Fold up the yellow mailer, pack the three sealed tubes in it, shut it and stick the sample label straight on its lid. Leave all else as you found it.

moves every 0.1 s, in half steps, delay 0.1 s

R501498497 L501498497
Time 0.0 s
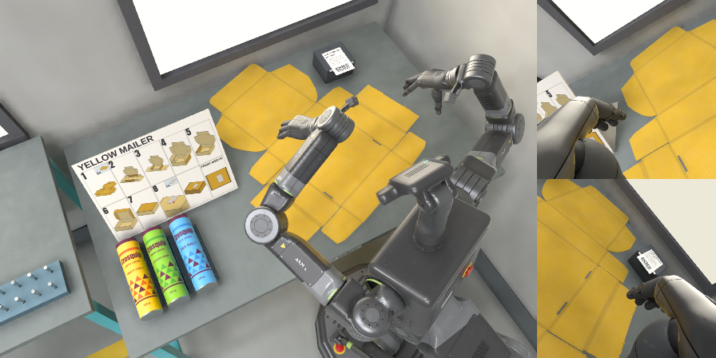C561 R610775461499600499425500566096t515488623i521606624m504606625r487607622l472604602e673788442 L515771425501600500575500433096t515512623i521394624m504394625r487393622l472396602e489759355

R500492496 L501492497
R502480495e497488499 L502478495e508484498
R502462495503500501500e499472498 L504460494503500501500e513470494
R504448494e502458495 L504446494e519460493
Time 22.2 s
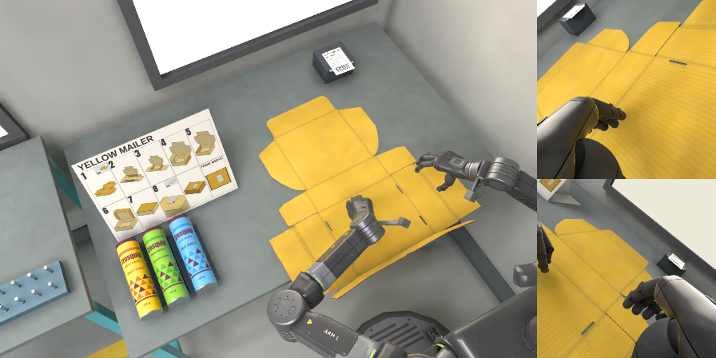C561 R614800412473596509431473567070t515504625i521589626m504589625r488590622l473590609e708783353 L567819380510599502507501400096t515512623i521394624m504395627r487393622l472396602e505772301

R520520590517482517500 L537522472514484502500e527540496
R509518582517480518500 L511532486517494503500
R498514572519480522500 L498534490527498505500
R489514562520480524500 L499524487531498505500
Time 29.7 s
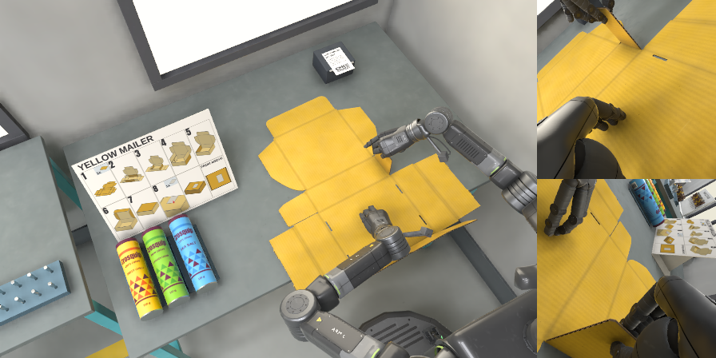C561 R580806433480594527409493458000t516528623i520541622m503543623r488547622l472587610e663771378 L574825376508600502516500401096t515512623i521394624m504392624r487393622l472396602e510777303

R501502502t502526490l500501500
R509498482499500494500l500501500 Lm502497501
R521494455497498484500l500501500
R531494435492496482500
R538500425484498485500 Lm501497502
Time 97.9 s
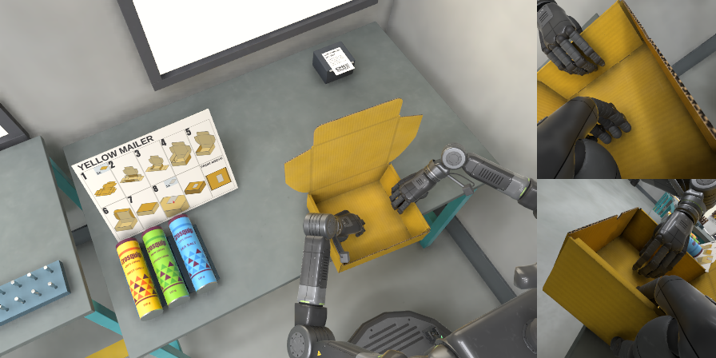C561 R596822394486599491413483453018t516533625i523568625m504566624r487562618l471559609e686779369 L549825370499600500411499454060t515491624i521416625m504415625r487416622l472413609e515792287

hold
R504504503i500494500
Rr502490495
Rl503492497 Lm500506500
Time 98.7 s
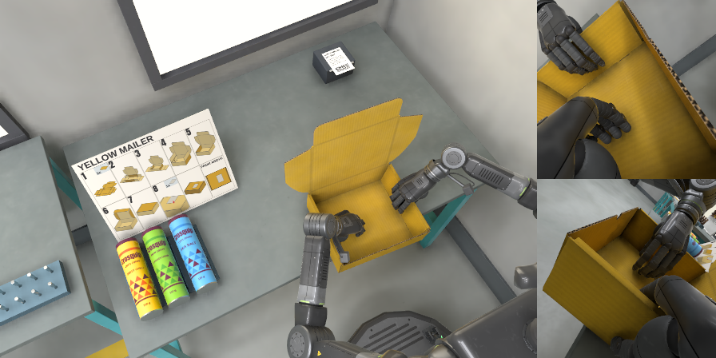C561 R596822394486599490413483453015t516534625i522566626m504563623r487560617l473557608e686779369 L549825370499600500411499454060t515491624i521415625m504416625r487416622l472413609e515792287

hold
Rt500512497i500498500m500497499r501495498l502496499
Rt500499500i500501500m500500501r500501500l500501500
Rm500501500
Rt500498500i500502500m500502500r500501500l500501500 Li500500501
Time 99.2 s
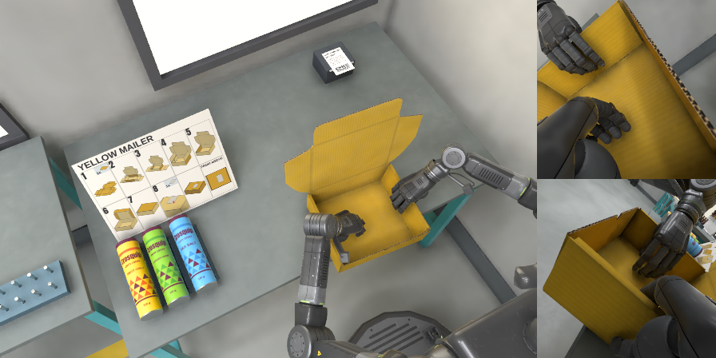C561 R596822394486599490413483453017t517533625i522567627m504564624r487561617l473559608e686779369 L549825370499600500411499454060t515491624i521415625m504416625r487416622l472413609e515792287

Rt500498500i500502500m500502499r500501500l500501500 Lm501505501
Rt500497500i500503500m500502500r500502500l500502500
Rt499490499i500506499m500510500r500511502l500508500
Ri499504499m500512501r500515503l499512501
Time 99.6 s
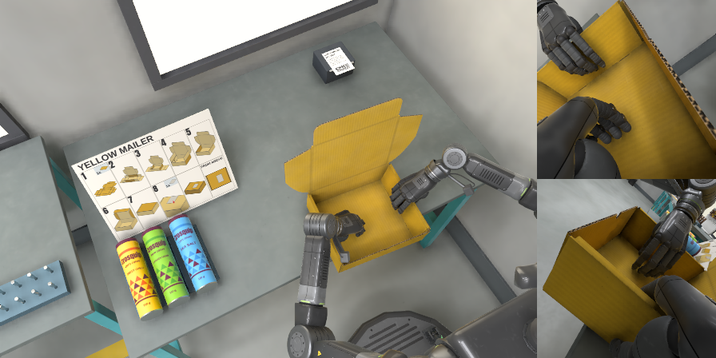C561 R596822394485598491413483454021t516531625i522569627m504566623r487563618l473561608e687779369 L549825370499600500411499454060t515491624i521415626m504416625r487416622l472413609e515792287

Ri499502499m500509501r501513503l500514500
Ri499499500m500501501r501504502l500507500
Rm500497501r501498501 Lm500504500
Rm500495501r500496500
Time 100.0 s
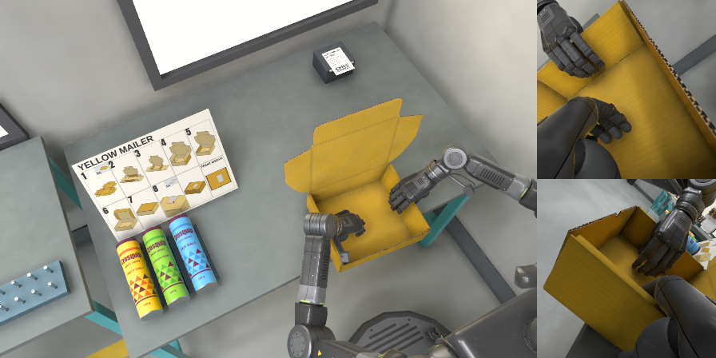C561 R596822394485598490413482455037t515522624i521572625m504577625r487578621l472575609e687779369 L549825370499600500411499454060t515491624i521416626m504416625r487416622l472413609e515792287

R497498499503500496500r500496500 Li499499499
R494500496508502488500r500497500
R491502495510504480500m500499500 Lm500503500
R489502496511504477500 Li499500500
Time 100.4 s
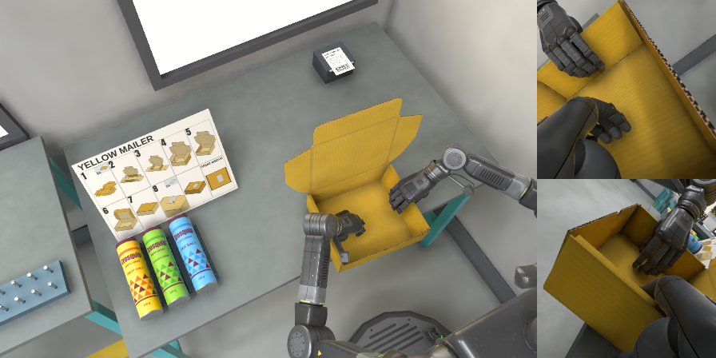C561 R596823394488599492412486455035t515522624i521571626m504572626r488573621l473574609e686779369 L549825370499600499411499454060t515491624i521415625m504417625r487416622l472413609e515792287

R489502496511504477500 Lm501502501
R489502496511502477500
R491502495509502482500
Li500501501
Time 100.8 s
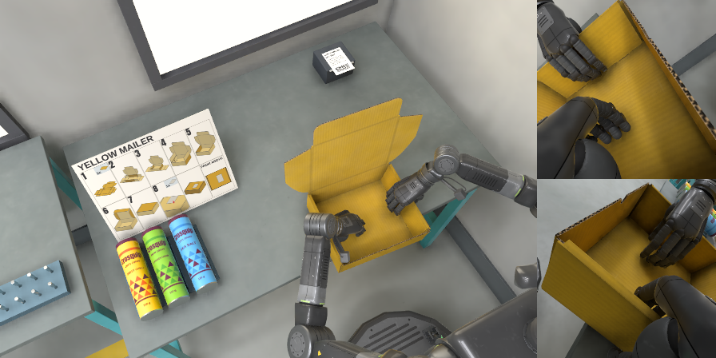C561 R595823394504600500410504457035t515522624i521571626m504572626r488572621l473574609e683776372 L549825370499600500411499454060t515491624i521415625m504416625r487416622l472413609e515792287

hold
Lm500502502
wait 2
Li500501500m500501501
R499498498
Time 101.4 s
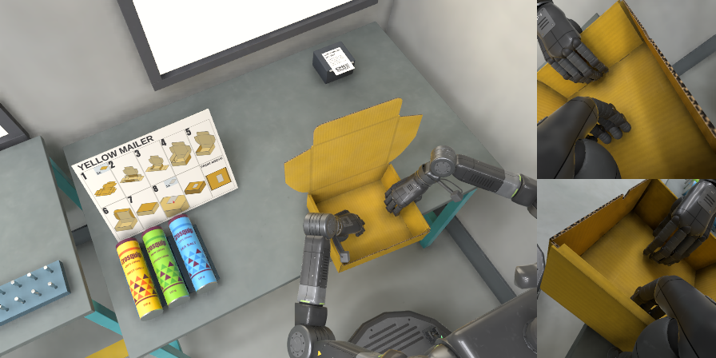C561 R595823393508600503410508457035t515522624i521571626m504572626r488572621l473574609e681776373 L549825370499600500411499454060t515491624i521415626m504417625r487416622l472413609e515792287

Li500502500
hold
Lm500500501
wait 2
Rt501513500i501494500m499493501r499494502l498492501
Rt502521497i501486497m500487495r499487496l500488499 Lm500499501
Rt504531489i501486497m500487495r500487496l500488499
Rt505531486i500487496m501487494r501487495l502489498
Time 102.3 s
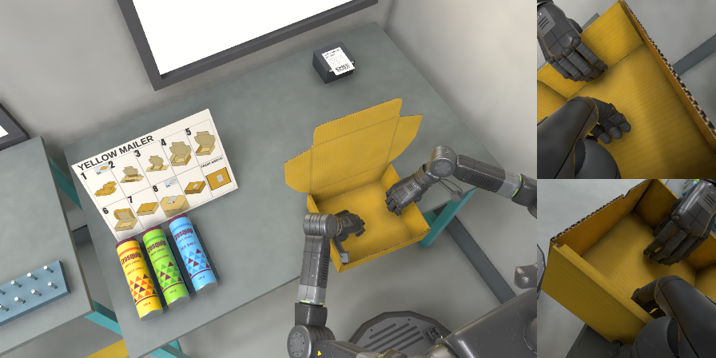C561 R595823394508600503410508457017t516531624i522564625m504563624r487563620l472565609e682776373 L549825370499600500411499454060t515491624i521415626m504417625r487416622l472413609e515792287

Rt504531485i499487495m501488493r502488494l503489497
Rt503531485m501488494r501488494l504490496 Li500502500
R496496495t502530484i499487495l504490496 Lm499498501
Ri499487494l504490495
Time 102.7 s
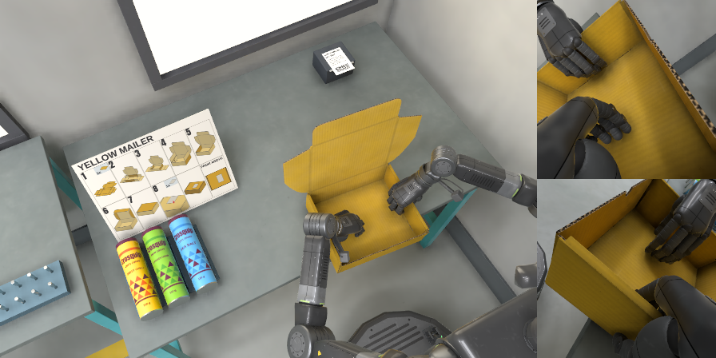C561 R596824394508600503410508457004t517538622i523558623m505556620r488554616l475552605e682776372 L549825370499600499411499454058t515491624i521417625m504418625r487416622l472413609e515792287

Rr501495498l503491495 Lm499496501
Rm500496498l503491494 Li501500500m499495501
hold
Li501500500m499495501
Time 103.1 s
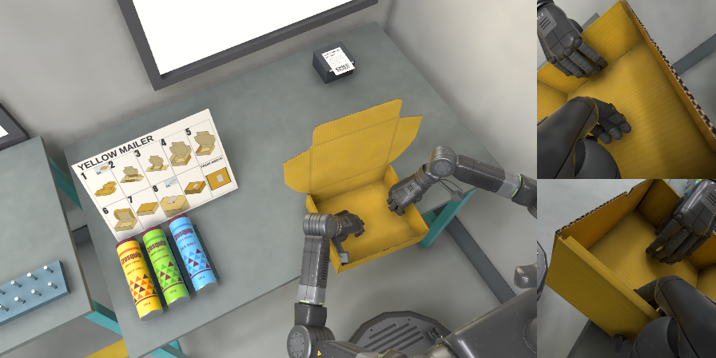C561 R595824393509600502410509456004t517536621i524556622m505555619r488552615l476548603e682776372 L549825370499600499411499454059t515491624i521417625m504418625r487416622l472413609e515792287

Rm500496498 Lm499495501
R496496500497504504500t499510499i497504502m499507505r500510506l496513506 Lm499494501
R498502501490504507500t500520494i497498500m499505504r500509506
R499510503483506510500t502529488i497492497m500501502r500505504l497512505 L497514495
R499516503481504511500i498488496 Li500499500
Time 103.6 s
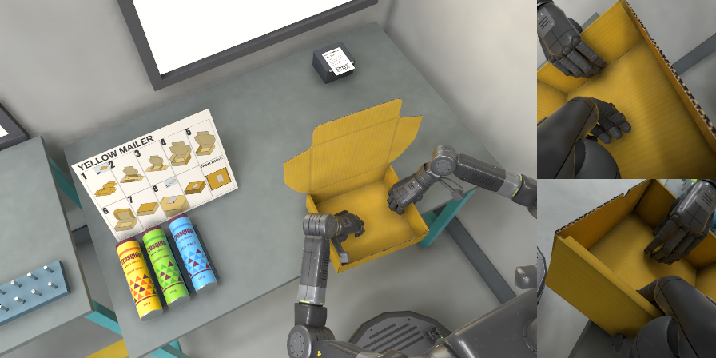C561 R596824394506600498410505457005t517538622i522559623m504559623r488560621l473559608e682776372 L549825370499600499411498454059t515491624i521416625m504417625r487416622l472413609e515792287

R496520502480504509500t502526488i499486495m500495499l500499500 Lm499494501
R498526501480504509500r500498500l500499500 Lm500494502
R499528498484504508500t502526488i499487495 Li501499501m500494502
Rl500499500 Lm500494502
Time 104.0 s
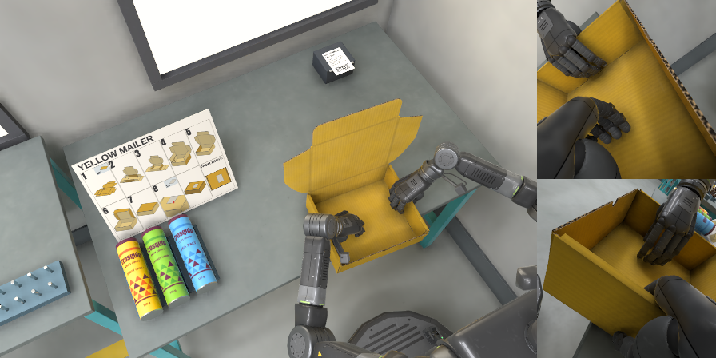C561 R596825394498599486409493460003t517539622i522558624m504558623r488558620l473560609e682778371 L549825370498600500411498454060t515491624i521416625m503416625r487416622l472413609e515792287

Rr500498500 Li501500501
Rt502528487
Lm501494501
Rt501521491i500491497m500498499 Lt500496500i501502500m501500501r500503500l500503500
R497530499t500507498i500497499m500499500r500499500 Lt500495500i500504500m501504500r500505500l500505500
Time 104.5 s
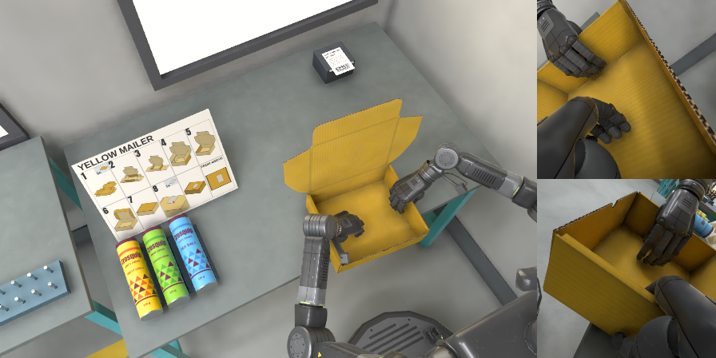C561 R596825394498599486409492459003t517539622i520558624m504557623r488557621l472559609e682778371 L549825370498600500411498454060t515491624i521415626m504415625r487416622l472413609e515792287

R497532499t500499500i500501500m500501500r500501500l500501500 Lm500505500
R499534498t500499500r500502500l500502500 Lt500500501i500501500m500501500
Rt499500499i500503500m500503500r500503500l500503500 L496510497495502504500t500493500i500504500m500502500
R504530498t499500499i500503500m500503500r500503500l501503500 L494482507495506504500t501485498i500508499m500504499
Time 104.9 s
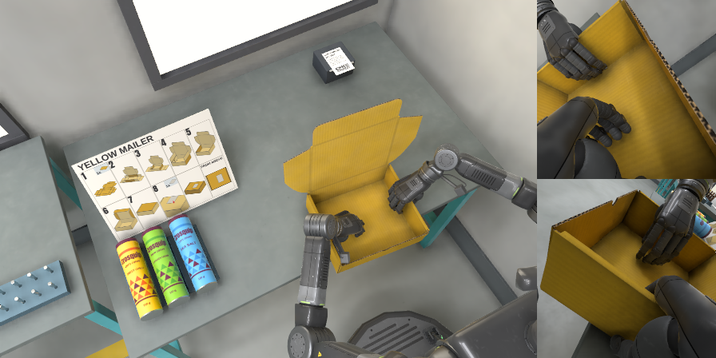C561 R595826394496599487409491460009t518534623i520559624m504559623r488558621l471560609e682779370 L549825370499600500411498454054t515486625i520417625m504417625r487420622l472418609e515792287

Rt499495500i500507501m500507501r500508500l501508500 L495450518495510504500t501477496i500513499m501507499
Rt498490500i500510501m500509501r500510500l501510500 L497418528499512503500t500505500i501501500m500502500
R507526497t497488501m500509502r500510501l501510500 L500410529498514501500
R509516496493502499500t498492501i500505501m500507502 L500410529498514501500t499515502m500498501
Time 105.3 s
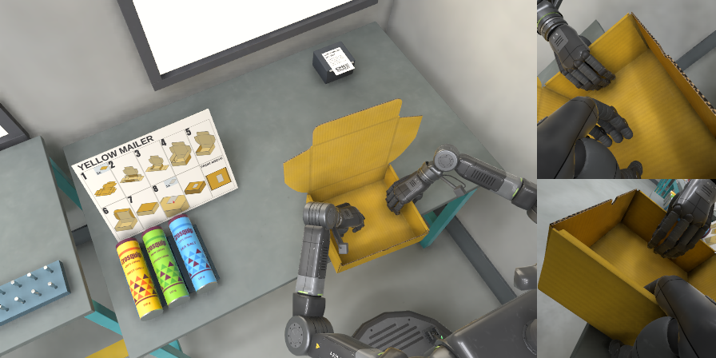C561 R595826394496599488409491460024t517527623i520567624m504566624r488567621l472569609e682779370 L548815373497600498409496460037t516475623i521425625m504422625r487420622l472418609e514788293

R510508498496502502500m500505502 L494418525500512500500
R510506498496502502500t499497501m500504501r500501500 L468444506502510495500
Rm500504501 L439474482502506490500
Rt499496501m500502500 L420496466504506489500
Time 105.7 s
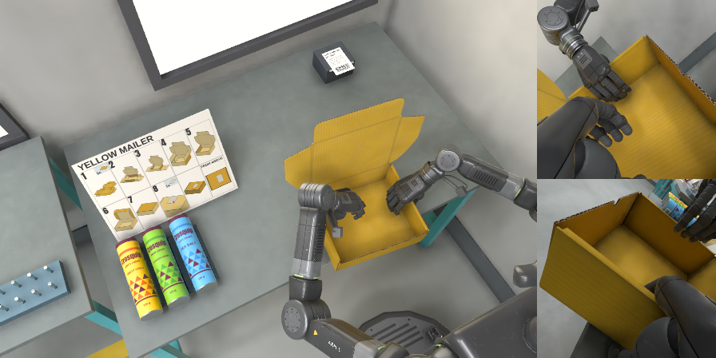C561 R595826394494599488409490460032t515524624i521570625m504572626r488571622l472573609e684780369 L543801375500600499405499468049t515485624i521421625m504421625r487420622l472418609e510780299

Rm500499500 L423506467504504489500
R503508496 L450536477499506489500
Rt500496501 L476570487495506489500
L494588492493506490500
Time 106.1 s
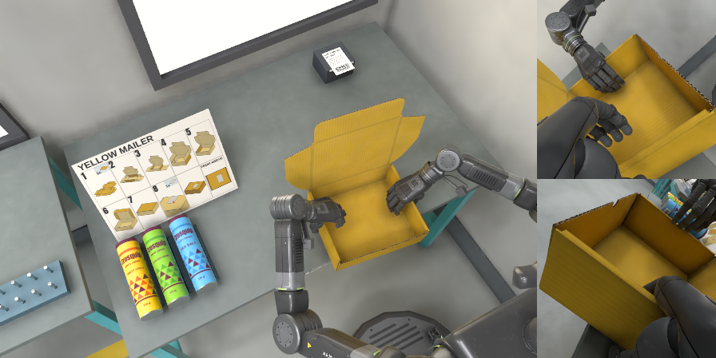C561 R595826394494599487409490461032t514523624i521570625m504571626r488571622l472573609e684779369 L532805371507600500405506471049t515485624i521421625m504421625r487420622l472418609e507780294

L497582495497504493500
L500568496498504496500
Rt500495500 L500556496499504498500
L501534497
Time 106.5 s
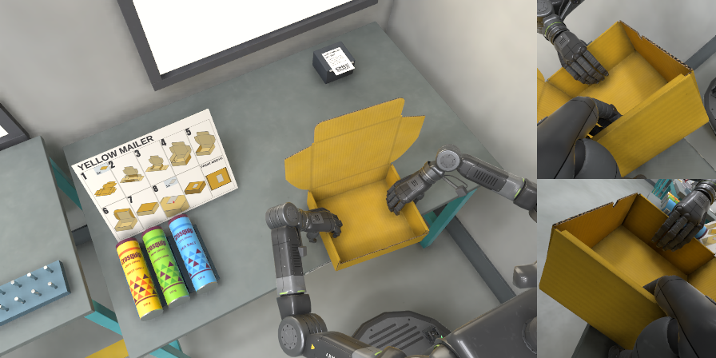C561 R595826394494599487409490461032t514524625i521570625m504571626r488571622l472573609e684779370 L532821370511599497404510474049t515485624i521421625m504421625r487420622l472418609e510785292

Rt501495500
hold
hold
R507500497500502500500t500503501i500495500m500494500r500495500l500495500 L501500506498502501500t500494500i500505500m500505500r500505500l500505500
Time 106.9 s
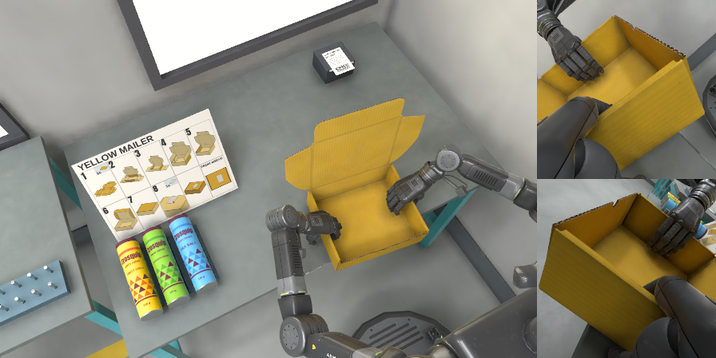C561 R595826394494599487409489461033t515522624i521570625m504571626r488571622l472573609e684780369 L532824370512599497404510474049t515485624i521421625m504421625r487420622l472418609e511786292

R509492496501504502500 L501500513
R510490498501504502500t500505500m500494499r500495500l500495500 L503500512497502499500i500505500m500505500r500505500l500505500
Rt500506500i501495500m500494500r500495500l501495500 Lt500496500i500505500m500505500r500505500l500505500
R501496497500502500500t500506500i501495500m500495500r500495500l500495500 Lt500496500i500505500m500505500r500506500l500505500
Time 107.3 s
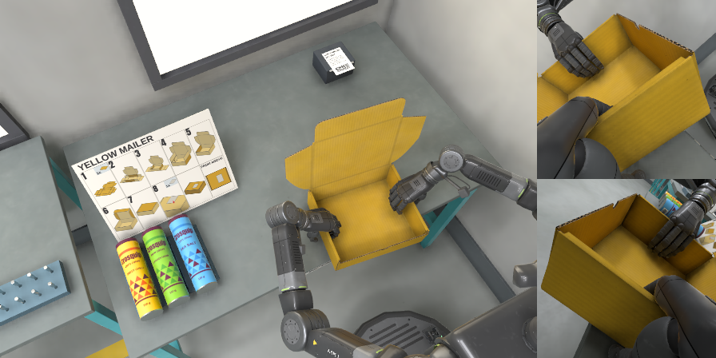C561 R597825394493599488408489462024t515526625i521566625m504565625r488566622l472568609e686779369 L532824372512599495404510475039t515480624i521426625m504426625r487425622l472423609e512785295

R498498496t500505500i500495500m500495500r500495500l500495500 Li500504500m500505500r500505500l500505500
Rt500506500i500495500m500494500r500495500l500496500 Lt500496500i500505500m500505500r500506500l500505500
R496500502t500506500i500495500m500495500r500495500l500496500 L497498499t500496500i500504500m500505500r500506500l500505500
R475498514504496503500t500506500i500495500m500495500r500495500l500496500 L478498506503496501500t500496500i500505500m500505500r500506500l500505500
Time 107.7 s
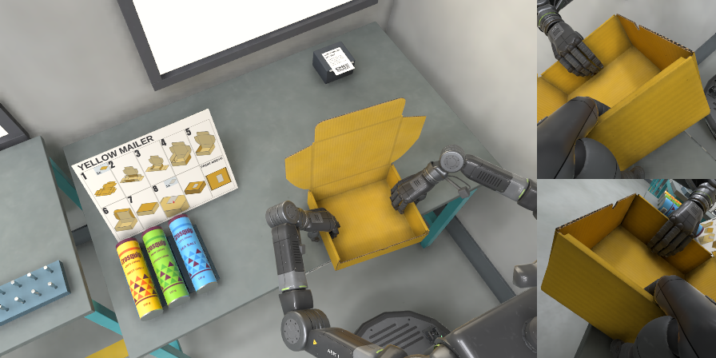C561 R596825394493599488408489463009t515533625i521559626m504557626r488559622l472561609e686779369 L532824372512599495404510475027t515475624i521433625m504433625r487434622l472431609e512784295

R453496526506492504500t500506500i500494500m500494500r500495500l500496500e448494520 L457498511504492500500t500496500i500505500m500505500r500506500l501505500
R436496534507490506500t500507498i500497499m500498499r500494500l500494500e431490523 L442498514504490500500t500496500i500505500m500505500r500506500l501505500
R435498535507490506500t502520492i499491496m500495497l501494500 L440498513504490500500t500496500i500505500m500505500r500506500l500505500
R437498536509492505500t503531485i499486493m501493495r501496498 L442498514505490502500t500496500i500505500m500505500r500506500l500505500
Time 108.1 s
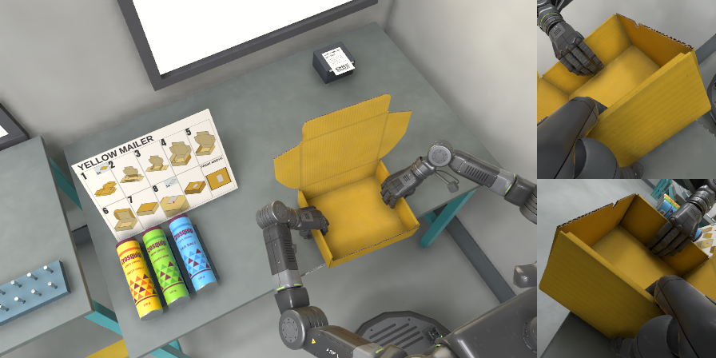C561 R587824399491599491410488458006t515535625i521556626m504555626r487554622l472556609e678778372 L524824374512599498405511471018t515471624i521438625m504438625r487440622l473436609e510783296

R439496535509492505500t504534483i499484492m501491495r501494497 L444496513507490501500t500495500i500505500m500505500r500506500l500505500
R438494533509492505500i499483492m501490495r501493497 L444498513505492502500t499495500i500505500m500505500r500501499l500505500
R443496529509492505500r501494497l501497499 L448500511504492500500t499495500i499500500m500506500l500505500
R462496518506496504500 L466510507503494501500t500495500i500499500m500501500l500505500
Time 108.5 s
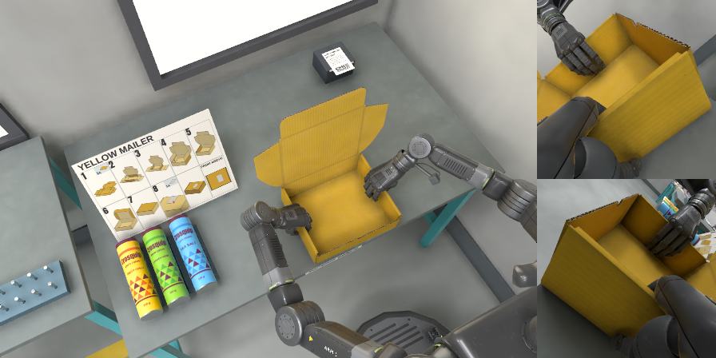C561 R573824407488599496414488451003t517537624i524556625m504555625r487554622l472554609e658775375 L511824378512599503407512465007t515465625i521442626m504443626r487443622l472443609e508777299

Rt502532484r501494497 L487518501t500499500i500502500m500502499r501500500l500505500
L501518497t501487495i500509497m500505497r501501500l501501500
R503498501 Lt503475489i499516494m500509495r501503499l501503499
Lt504466483i499518492m501511495r500504498l501503499
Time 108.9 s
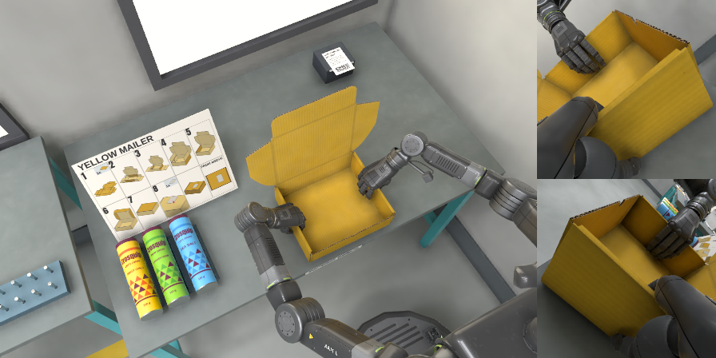C561 R571824408488599497414488450003t517537624i525556625m504555625r488554622l472554609e656774375 L509825378511599504407512464004t515464624i521444625m504445625r488444621l472445610e508777300

Lt504468484
Lt504468484
R503496501t500517494i497490497m500495498r500497499l501499500 L502508495t501483494i498509497m500505498r500501500l500501500
R503492501t499500500i500499500m500499500r500499500l499500500 L501498493t499500500i498500500m499500500r500499500l499500500
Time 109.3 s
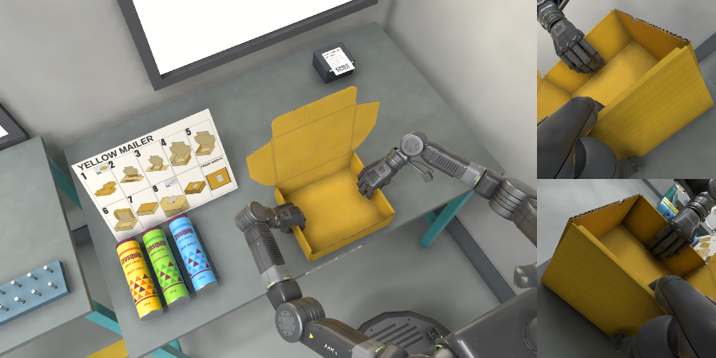C561 R571824408488599497414488450003t517537624i525556625m504555625r488554622l472554609e656774375 L509825379510599504407511464003t516464624i524445625m505445625r488445620l473446610e508777300

R501490502t500499500i500501500m500501500r500501500l500501500 L499494494t499501500i499499500m499499500l500499500
Rt500499499i501501499m500502499r500502500l500502500 L500494496t499501500i499498500m499498500r500498500l499498500
R504472500t500499499i500502499m500502499r500502499l500502500 L503474496t500502499i499498499m500498499r500497500l500498500
R505430497t500498500i500502500m500502500r500503499l500502500 L503438496i499498499m500497499r500497500l500497500
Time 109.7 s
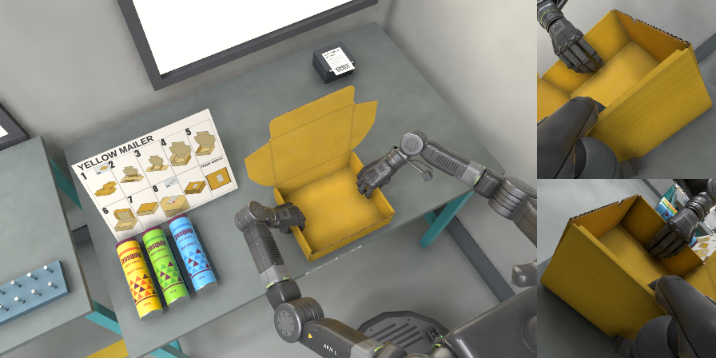C561 R570823408488599497414488450008t517535624i525558625m504557625r487556623l472556610e656774375 L509825378511599503407511464008t515466624i523442626m504443626r487443621l472444610e508777300

R504390498t499492500i500508500m500509500r501508499l500509499 L501404497t500508500i500491500m500491500r500491500l499489500
R502376499t499488500i499515500m500513500r500513500l499515500 L499390498t500513501i500484500m500486500r500490500l499485500
R519388502500504500500t499484500i499518500m500515500r500516500l500516500e520456524 L497396493t500517500i499482500m500483500r500486501l500484500
R547406511498510501500t499483500i498518500m500517500r500518500l500519500e550466517 L493402485499498503500t500518500i499483500m500483500r500484501l501483500
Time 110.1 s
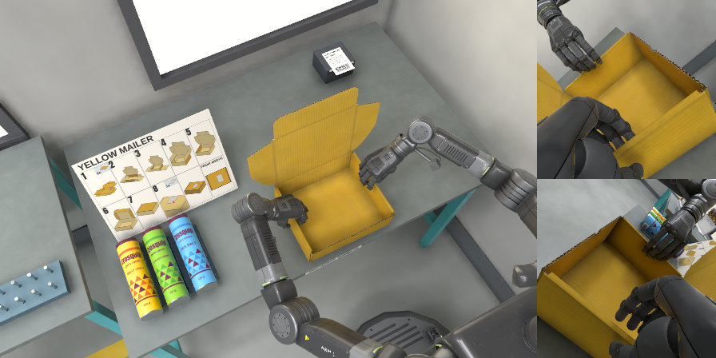C561 R571803408487599497414488451027t516526624i525569625m504568625r488566622l472567610e658769379 L508807378511599504408511464029t515475624i522430625m504432625r487434621l471431610e505773299

R580430516498518501500t499486500i497512500m500514500l500516500e579480509 L486416465495496509500t500519500i499484500m500484500r500480501l500483500
R601444517496524502500m500510500r500511500l500512499 L477430442492494517500t500516500i500486500m500484500r500484501l501484498
R610452517496528502500i498502500 L469442424491494519500r500487500l501491498e455476441
R610454519496530502500 L464446418490494522500l501494498e448462431
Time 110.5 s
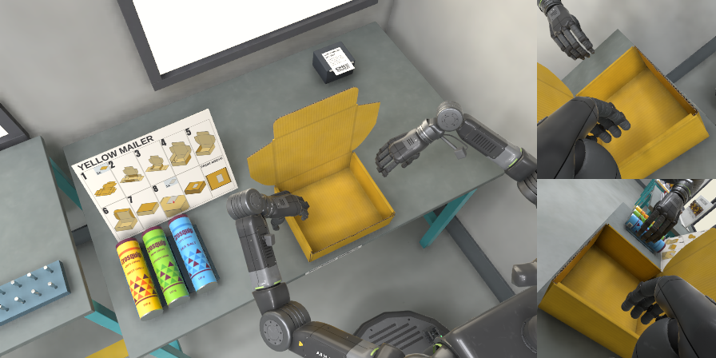C561 R589788412486599498407486465059t515510624i521584625m504584626r488584622l472587609e678763380 L503790368501600500408501460073t515497624i521409625m504410625r487411622l473410609e497768291

R609454520498528501500r500501500 L471456434492494517500e456460443
R609456520498528501500 L486478465
R608456523498528501500 L498494490
R608456525496528502500
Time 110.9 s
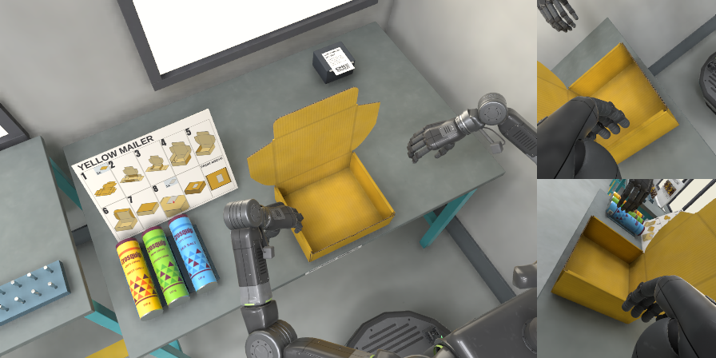C561 R608780416485599500403485482060t515509624i521584625m504584626r488585622l472587609e693761377 L499785359493600497410493458076t515499624i521408625m504408625r487407622l473406608e491763284

R608456525496528502500
R607456521498528501500
R605454517498528501500
R606454515498528501500e571458458
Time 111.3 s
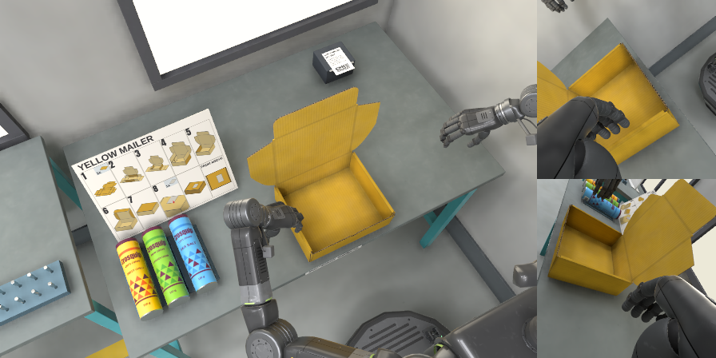C561 R633770421484599502401483504060t515509624i521584625m504584626r488585622l472587609e712754368 L499785359494600497410493458076t515499624i521408625m504408625r487407622l473406607e491763284

R610454517498528501500
R610454519498528501500
R609454520496528502500
R611452521498530501500
